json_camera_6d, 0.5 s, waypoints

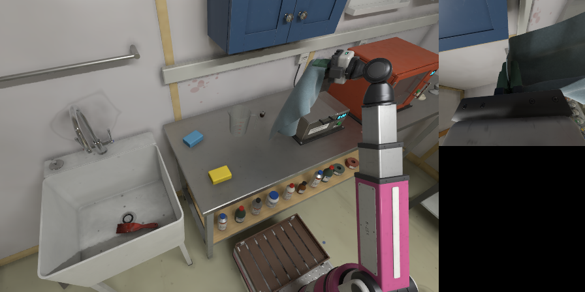R 348 -289 777, -76 -33 56, 20 70 68, 2. Camera 1784, 3 -66 -75
{"arm": {"position": [0.348, -0.289, 0.777], "rotation": [0.614, -0.631, 0.474, 0.195, 0.704, 0.683], "gripper": 0.002}}

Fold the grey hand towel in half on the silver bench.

{"arm": {"position": [0.466, -0.240, 0.772], "rotation": [0.435, -0.707, 0.558, 0.159, 0.670, 0.726], "gripper": 0.000}}
